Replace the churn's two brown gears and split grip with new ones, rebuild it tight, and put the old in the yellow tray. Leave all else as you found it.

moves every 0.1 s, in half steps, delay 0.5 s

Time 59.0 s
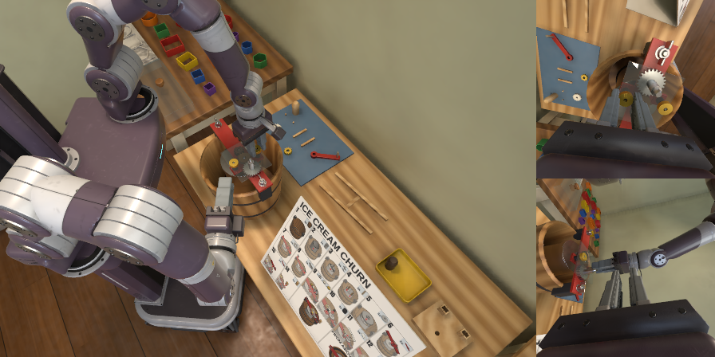C559 R464674352504500600500400500017e450606297 L477707396500600500432500427025e448586401

L498498500500502500500
hold
L498500502500508500500
L498498502500548500500
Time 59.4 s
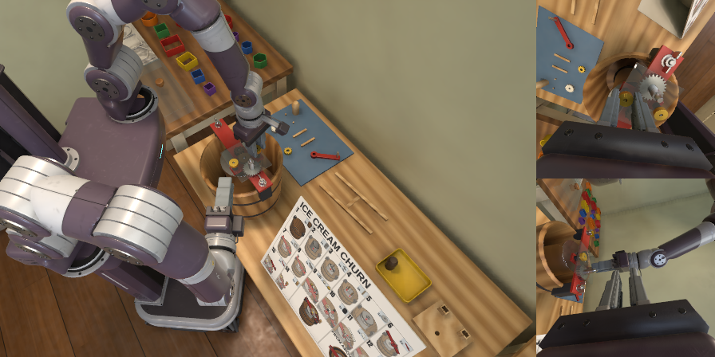C559 R464674352504500600500400500017e450606297 L478706396500600500436500423036e448586401

L498498502500592500500
L498498500500614500500
L498500500500616500500
L498498500500616500500
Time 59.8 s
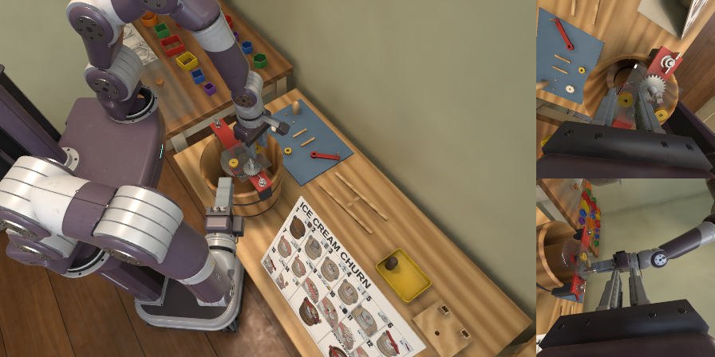C559 R464674352504500600500400500017e450606297 L478706396500600500434500425036e448586401

L498498502500616500500
L498498502500618500500
L496498499500616500500
L498498500500616500500
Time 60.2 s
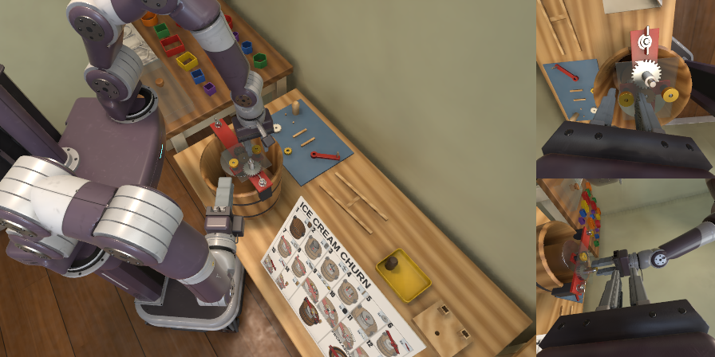C559 R464674352504500600500400500017e450606297 L478706395500600500400500493036e448586401

L498498502500618500500
L498500502500616500500
L498500500500616500500
L498498500500616500500
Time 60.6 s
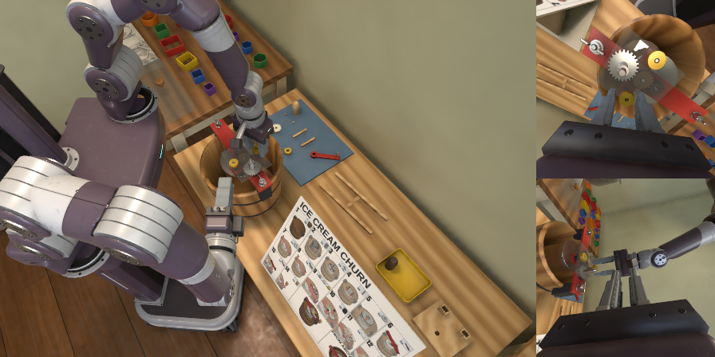C559 R464674352504500600500400500017e450606297 L478706395500600500430500572036e448586401

L498498502500616500500
L498498502502616500500
L498498502502616500500
L498498500500616500500
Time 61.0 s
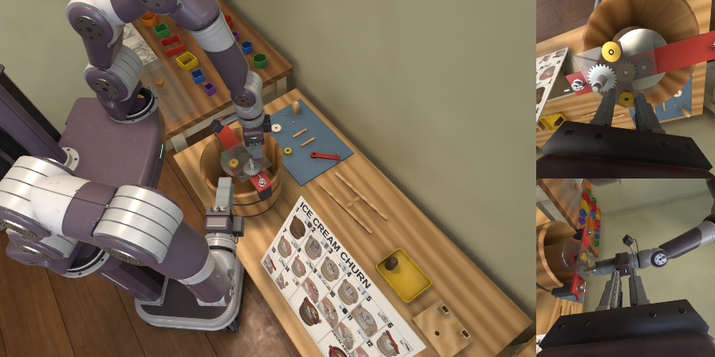C559 R464674352504500600500400500017e450606297 L477706395500600500512500599036e448586401

L498500500500616500500
L498500500500616500500
L498498502500618500500
L498498502500618500500
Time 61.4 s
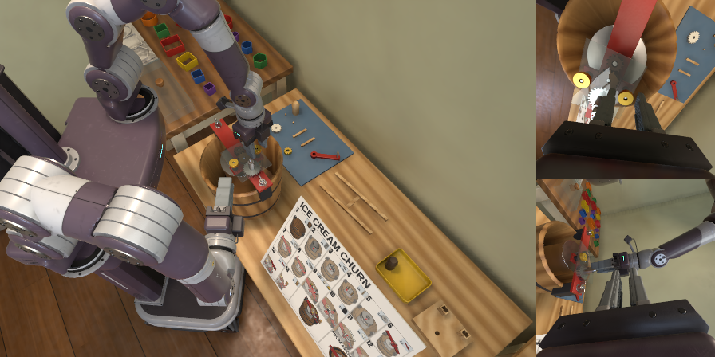C559 R464674352504500600500400500017e450606297 L477706395500600500584500555036e448586401

L498498502500616500500
L498498500500616500500
L498498500500610500500
L498498502500568498500
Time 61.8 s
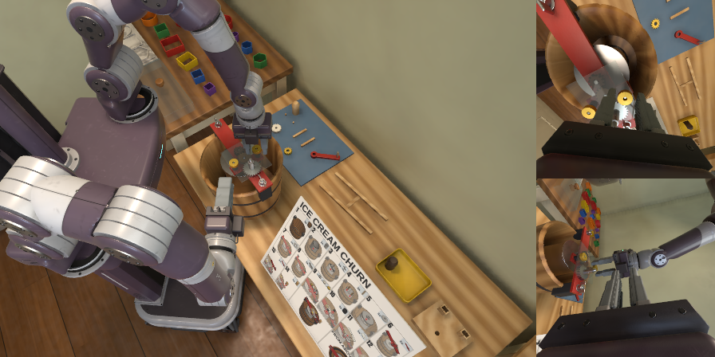C559 R464674352504500600500400500017e450606297 L477706395500600500595500470036e448586401

hold
L498498502498502500500
hold
hold
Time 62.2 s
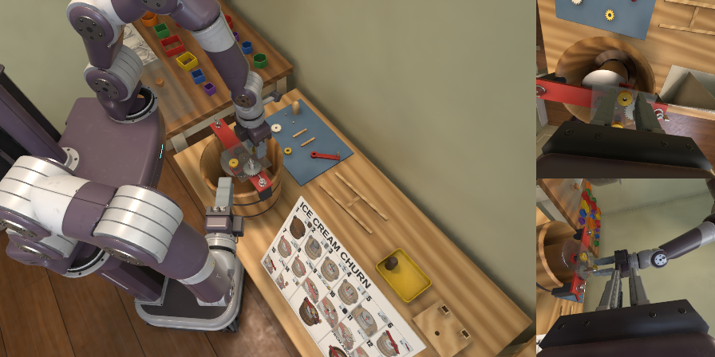C559 R464674352504500600500400500017e450606297 L477706395500600500540500408036e448586401

L498500500500500500465
hold
hold
hold
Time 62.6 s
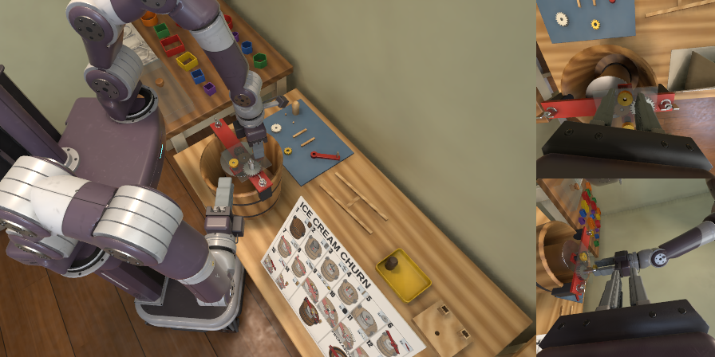C559 R464674352504500600500400500017e450606297 L477706396500600500530500405036e448586401

L498498500500492500500
L498498500500450500500
L498498500500406500500
L498498500500388500500
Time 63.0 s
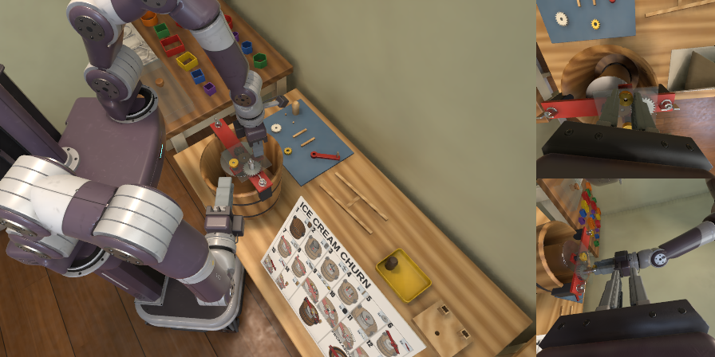C559 R464674353504500600500400500017e450606297 L477706396500600500530500405024e448586401

L498498498500384500500
L498498498500382500500
L498498498500382500500
L498498498500384500500
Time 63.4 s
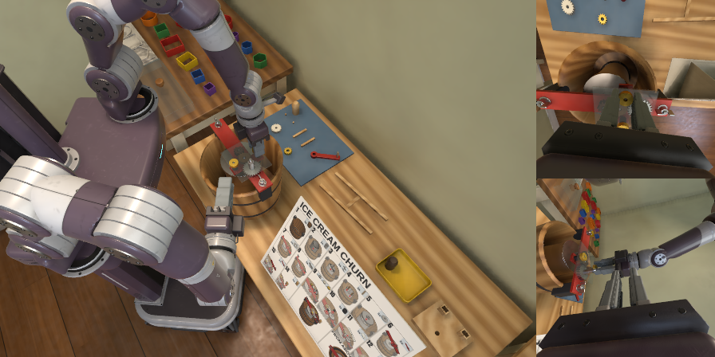C559 R464674352504500600500400500017e450606297 L477706396500600500562500422024e448586401

L498498498500384500500
L500498498500382500500
L500498498498384500500
L500498498498384500500
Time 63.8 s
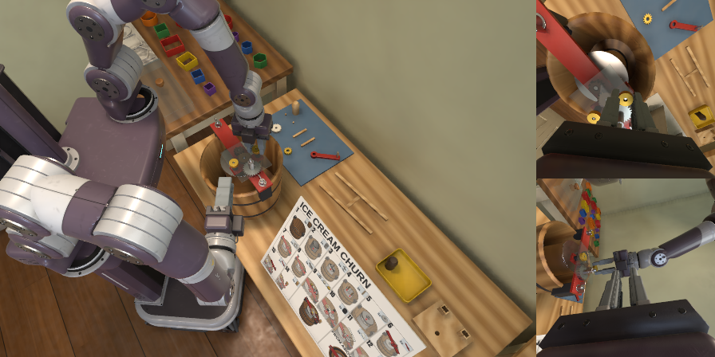C559 R464674353504500600500400500017e450606297 L477706396500600500600500497024e448586401

L500498498498384500500
L500498498500382500500
L500498498500382500500
L500498498498382498500
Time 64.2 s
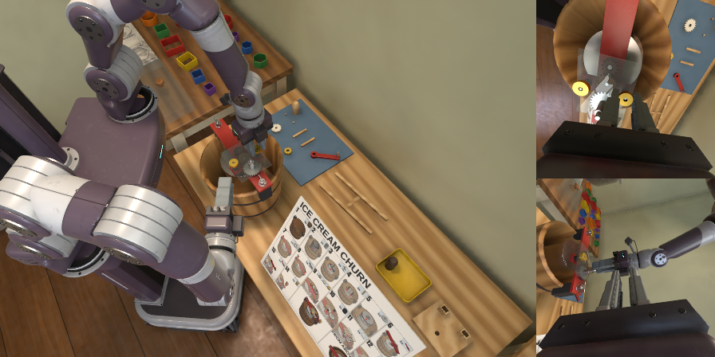C559 R464674352504500600500400500017e450607297 L477706396500600501566500575024e448586401

L500498500500382498500
L502498498500384498500
L502498498500384498500
L500498498500384498500
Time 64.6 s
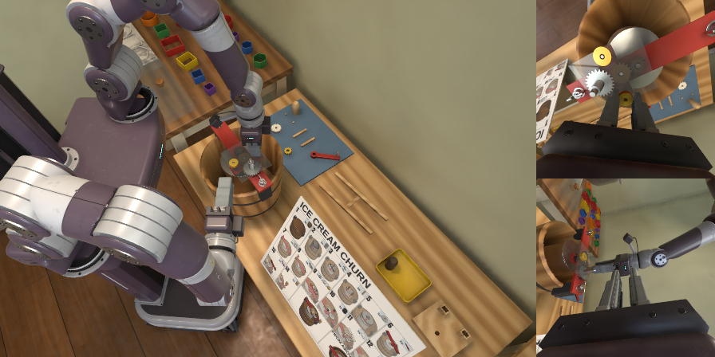C559 R464674352504500600500400500017e450607297 L477706396499600501485499599024e448586401

L500498500498384498500
L500498500498382498500
L500498500500384500500
L500498500500384500500
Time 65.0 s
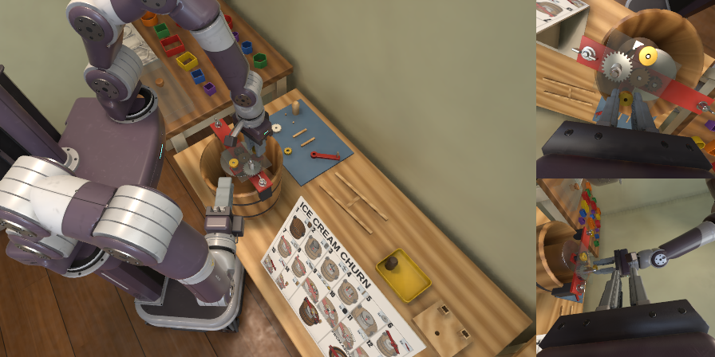C559 R464674352504500600500400500017e450607297 L477706395499600500414499550024e448586401

L500498500500390498500
L500498500500432498500
hold
hold
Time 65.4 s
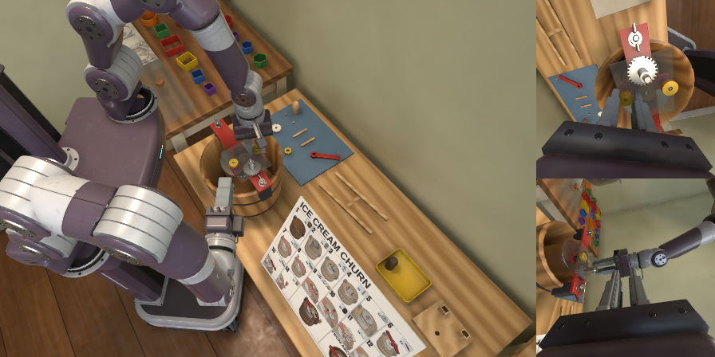C559 R464674352504500600500400500017e450607297 L477706395499600500406499466024e448586401

hold
L500494500e487502502
L500490500
L500490500
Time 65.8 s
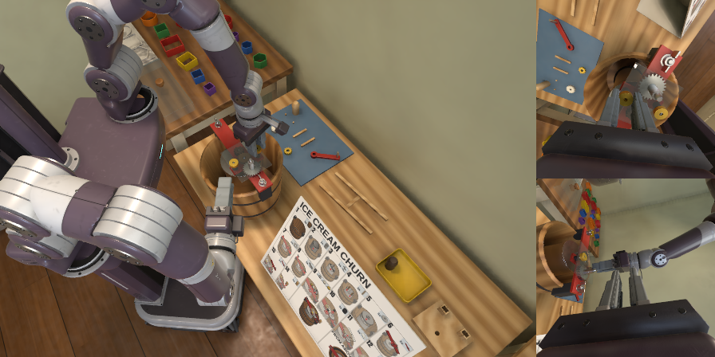C559 R464674352504500600500400500017e450606297 L478706396500600500435500424024e448586401

hold
L500498500500500500500
hold
L500496500
